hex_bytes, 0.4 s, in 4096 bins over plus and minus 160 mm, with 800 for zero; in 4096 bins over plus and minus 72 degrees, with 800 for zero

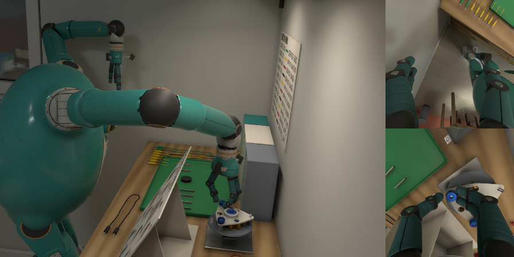R 129 591 1120, 0 100 0, 78 0 -63, 24, tips 0 -21 146, 12 20 147, -12 20 146. L -311 393 1760, 0 100 0, 34 0 -94, 126, tips 0 75 145, 12 -74 147, -12 -74 147. Base. Camera 691, 2 31 95, 100 -7 0

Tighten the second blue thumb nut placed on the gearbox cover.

7DE80F7FA7FE7FC25FD02800800800800800800800800800800800800800800800000800800800800800800800800800800800800
